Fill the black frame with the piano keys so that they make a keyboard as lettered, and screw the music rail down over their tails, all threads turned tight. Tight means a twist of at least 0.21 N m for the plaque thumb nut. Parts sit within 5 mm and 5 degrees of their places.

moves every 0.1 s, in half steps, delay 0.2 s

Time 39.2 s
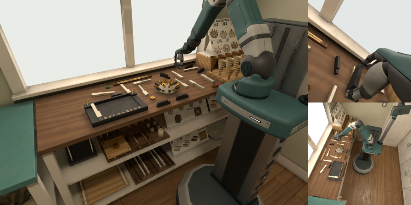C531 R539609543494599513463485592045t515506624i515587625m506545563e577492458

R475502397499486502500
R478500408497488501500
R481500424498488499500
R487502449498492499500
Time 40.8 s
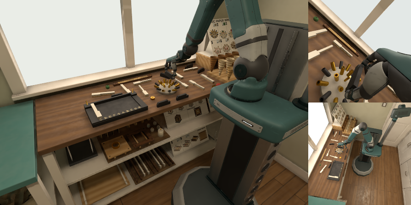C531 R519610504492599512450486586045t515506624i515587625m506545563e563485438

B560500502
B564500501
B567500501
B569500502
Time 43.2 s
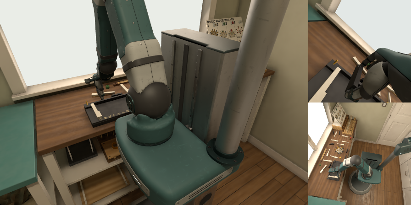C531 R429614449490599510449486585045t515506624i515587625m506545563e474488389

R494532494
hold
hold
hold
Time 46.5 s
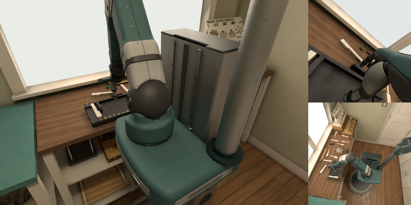C531 R447624471497600503466497594053t515500624i515593625m506543574e479496404

R543500541495508497500
R526500523499504497500
R512500507
hold
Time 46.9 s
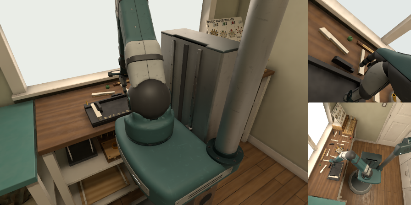C531 R458624482500600498474502596053t515500624i515593625m506543574e482498408

R502500501500500500500
hold
R500500500 B499500500
B491500500
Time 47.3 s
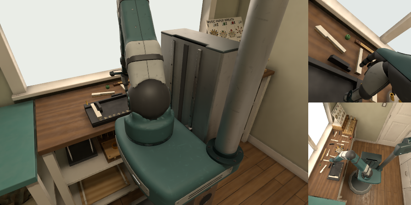C531 R458624482500600498474502597053t515500624i515593625m506543574e483498408

B476500499
B461500498
B452500498
B448500498
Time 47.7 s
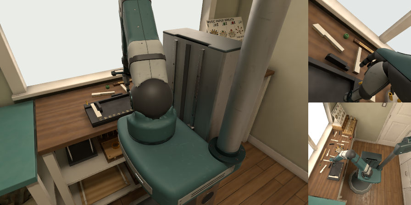C531 R464624486501600499474502597053t515500624i515593625m506543574e491498413

B452500498
B462500498
B477500498
hold
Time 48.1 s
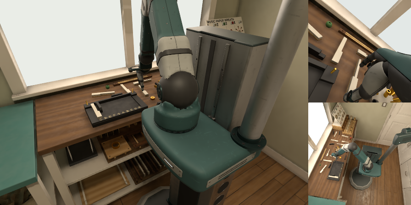C531 R484624497500600498475502597053t515500624i515593625m506543574e508498424

hold
hold
hold
R503522499t500504500i500496500
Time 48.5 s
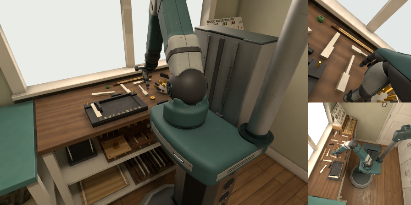C531 R487624499500600498475502597053t515500624i515593625m506543574e510498425

R499542497t500503500i500497500
R498550499t500508501i500493501m500500498
R501550498500498500500t500502500i500498500m500500501
R501542498t500506500i500494500m500500499
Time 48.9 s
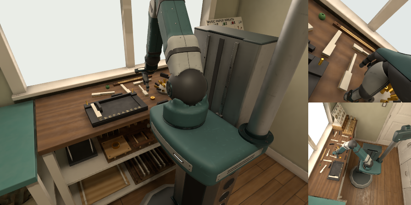C531 R487630499500600498475502597049t515503624i515590625m506543574e509503429

R500528500t500500499i500501500m500500501
R498514499t500506500i500495500m500500499
R497504498t500501500i500499500m500500501
Rt500505500i500494499m500500499
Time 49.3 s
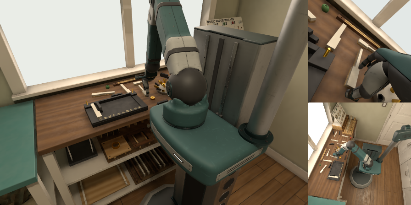C531 R487638499501600498474502597042t515508624i515587626m506543574e508507432

Rt500501500i500500499m500500501
Rt500506500i500495500m500500499
Rt500504500i500495500m500500501
hold
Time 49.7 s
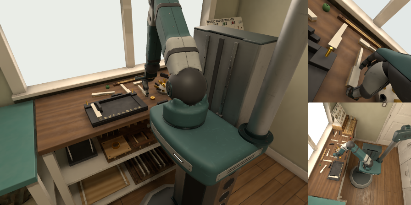C531 R486638499501600498474502597036t515511624i515582625m506543574e508507432

Rt500499500i500499500
Rt500504500i500496500m500500499
Rt500509499i501491499m500500497
Rt501512499i501489499
Rm500500497
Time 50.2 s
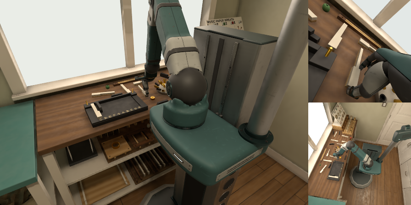C531 R486638499501600498474502597032t515514625i515579625m506544573e508507432

R500496500t501512498i501488498m500500497
R500480500m500500497
R499458497m500500497
R497434486m500500497
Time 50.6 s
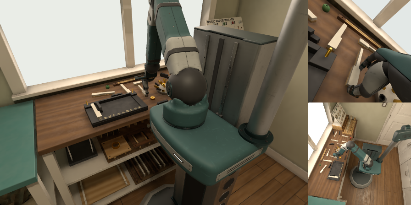C531 R486636499501600498474502597029t515516624i515577625m506544569e508506431

R493420474
R489424450499496502500m500500497
R484440428499494502500
R479460413499494502500m500500497
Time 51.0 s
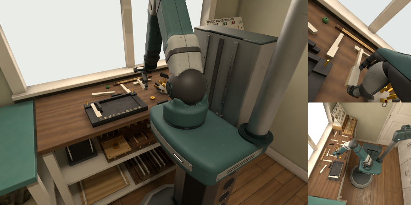C531 R485621493500600499473501596030t515515624i515577625m506544566e510494420

R474474406498492503500
R475486404498492503500
R475492409498492503500m500501499
R478498422498492503500
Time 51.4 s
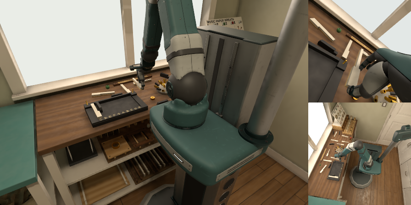C531 R480614473498600498468501595030t515515624i515577625m506544563e510485406

R482500442497492501500
R489500469
R495500490
hold
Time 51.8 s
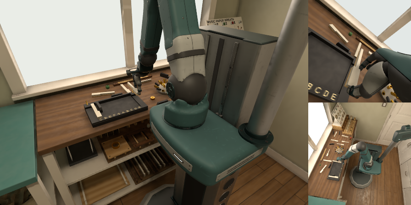C531 R477613461497600497463501593031t515515624i515577625m506545563e510483400

hold
hold
B501500500
B508500500
R498500499 B521500500
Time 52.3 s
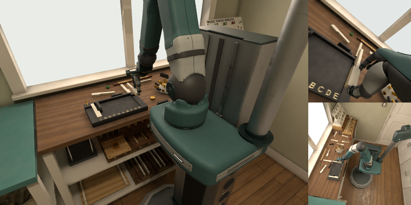C531 R477614460497600497463502593031t515515624i515577625m506545563e510483399

B536500501
B548500502
B555500502
B558500502
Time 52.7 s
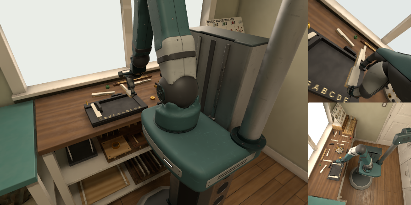C531 R464614453497600497463502593031t515515624i515577625m506545563e498483392

B555500502
B548500501
B537500501
B523500501
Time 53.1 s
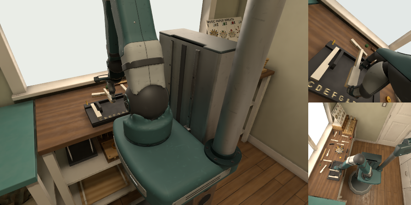C531 R444614440497600497462502593031t515515624i515577625m506545563e478483380

hold
hold
hold
hold
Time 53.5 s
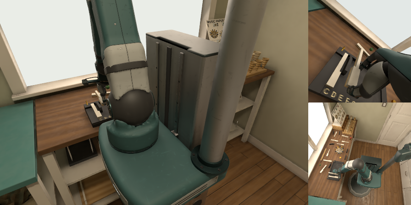C531 R439614437497600497462502592031t515515624i515577625m506545563e472483377

hold
hold
R503520502
R503540502502502501500t499513499
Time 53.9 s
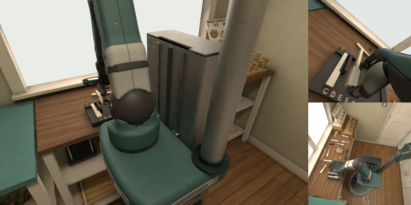C531 R439614437497600497462502593031t515515624i515577625m506545563e473483377

R501544503
R502538501
R502522501500502500500
Rt501514498
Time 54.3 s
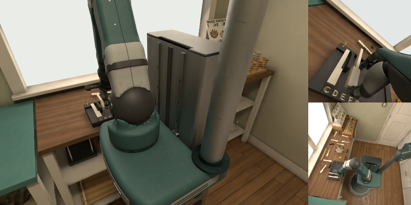C531 R439622438496600497463501593031t514515624i515577625m506545563e469487385

R500500500
hold
R500504500
R498522499501502503500
R498540499500504504500
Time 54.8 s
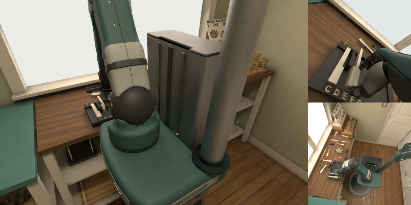C531 R440623438496600497463501593031t514515624i515577625m506545563e468488386

R497532501
R497516505
R499512502
R498516499t502513498
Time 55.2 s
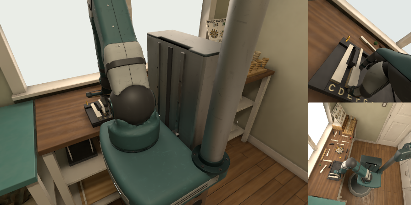C531 R439629438494600497465501594031t514515624i515578625m506545563e466492392

R493514496499500502500
R488506493
R489502491499500502500
R493504493499500502500t502510499i501490499
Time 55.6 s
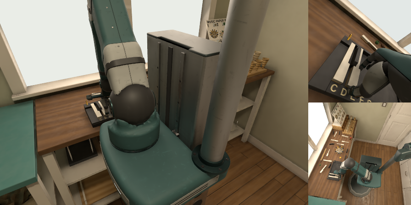C531 R438632438494600497465501594031t514515624i515577625m506545563e464494394

R495504497t500503500i500497500
Rt501499500i500501500
Rt501496500i500503500
Rt501494500i500504500
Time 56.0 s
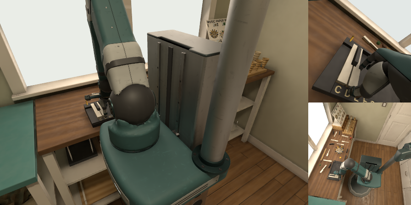C531 R436632437493600496465501594032t513515624i515579625m506545563e463494394

Rt502494500i500505500m500499505
Rt502494500m500498507
Rt503494500m500498508
Rt503495501m500500506
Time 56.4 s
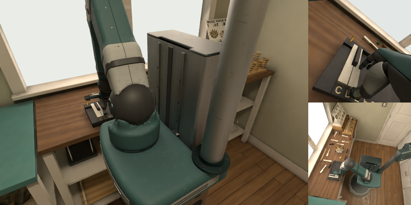C531 R436632437493600496465501594037t513512624i515583625m506544565e463494394

Rt503495501m500501505
R501498498
R501478498
R500452500t500501500
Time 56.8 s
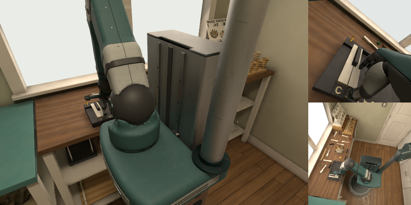C531 R436632437493600496465502594041t515508625i515585625m506543573e463494393

R503428499t499503500
R503416499
R500424500
R500442500
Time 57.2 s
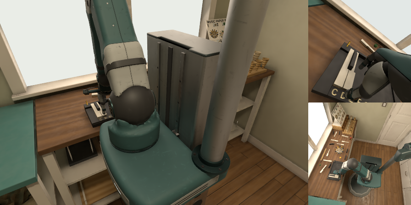C531 R436620437493600496465501594042t516507625i515585625m506544574e470485381

R500468500
hold
hold
hold
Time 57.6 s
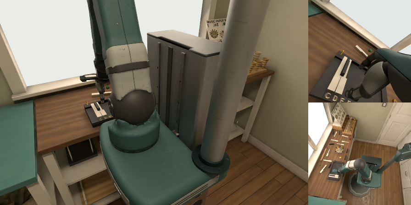C531 R437610436493600496465501594041t516508625i515585625m506544574e474481373

hold
B496500500
B489500500
B481500500
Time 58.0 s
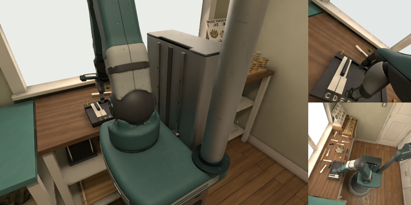C531 R437610436493600496465501594041t516508625i515585625m506544574e474481374

B473500500
R500500500 B465500499
B458500499
B452500499
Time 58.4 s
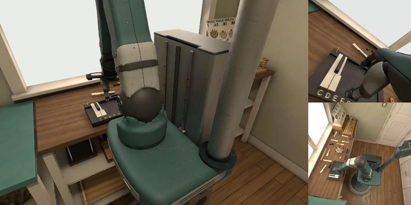C531 R445610441493600496465501594041t516508625i515585625m506544574e484481380

B447500499
B442500499
B437500499
B434500499
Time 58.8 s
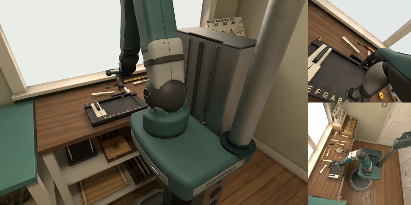C531 R463610453493600496465501594041t516508625i515585625m506544574e503481392

B431500499
B430500499
B429500499
B429500499
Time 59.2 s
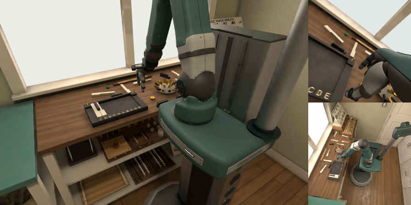C531 R489610468493600496466501594041t516508625i515585625m506544574e529481407

B431500499
B433500499
B436500499
B440500500
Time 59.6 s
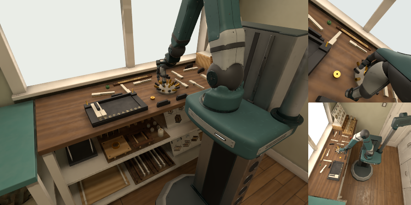C531 R515610484493600496466501594041t516508625i515585625m506544574e555481423

B445500500
B451500499
B457500499
B463500500
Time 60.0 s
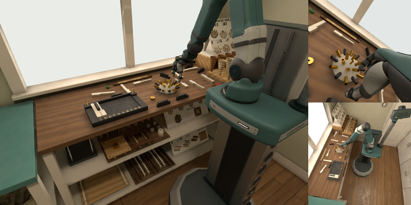C531 R537610498493600496466501594041t516508625i515585625m506544574e576481435

B470500500
B478500500
B487500500
B494500500
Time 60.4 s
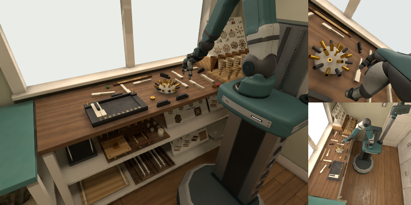C531 R550610505493600496466501594041t516508625i515585625m506544574e587481442

hold
hold
hold
R495506535503494495500t499497499i500504500
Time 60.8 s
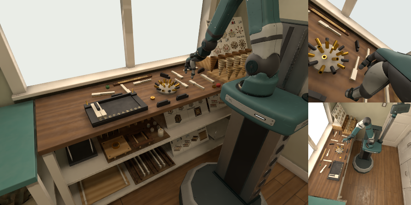C531 R552610507493600496466501594041t516508625i515585625m506544574e589481443

R490512569506488490500
R485516592509482486500
R486518602511480483500t500499500
R487518603511480483500
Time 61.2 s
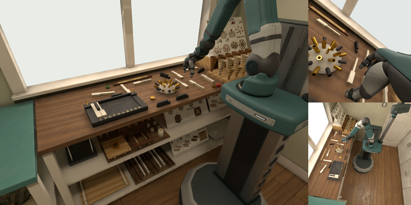C531 R551612516498600499461500592045t515506624i515588625m506544574e586485452

R486518605511478483500
R486518605511478483500
R487520603512478484500
R488526599512478484500
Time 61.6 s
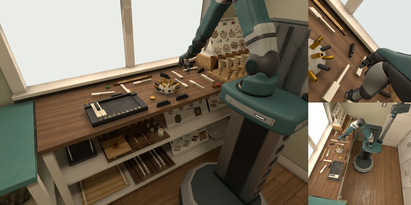C531 R548616539511599506446501584046t515505624i515588625m506544574e581495465

R489536590510480485500
R492550558508488491500
R497556524
R498536506503498499500
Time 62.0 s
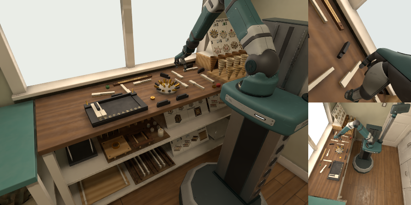C531 R546623560521597515434503575046t515505624i515588625m506544574e578507477

R500512500
hold
hold
R500520500
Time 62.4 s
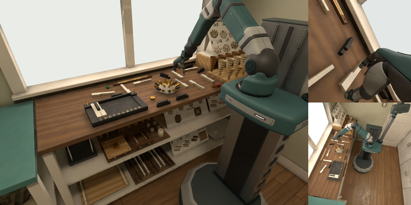C531 R546629561522596517433502574046t515505624i515588625m506544574e577511480

R500540500
R500542500
R500532500t500505500i500495500
R502516501
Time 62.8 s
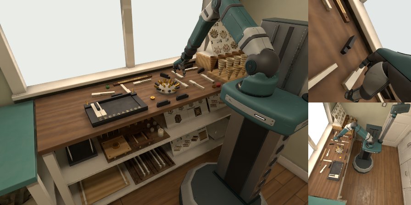C531 R546635561522596517433502575046t515505624i515588625m506544574e576515482

R503504502
R503500502t500504500i500496500
Rt500504500i500495500
Rt500504500i500495500
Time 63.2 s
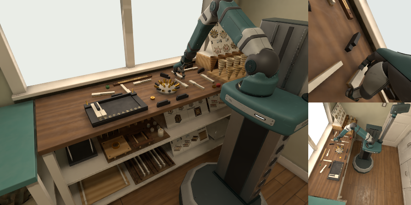C531 R546638562522596517433502575039t515510624i515584625m506544574e576516483

Rt500504500i500495500
Rt500504500i500496500
Rt500501500i500498500
Rt501505500i501494500m500500499
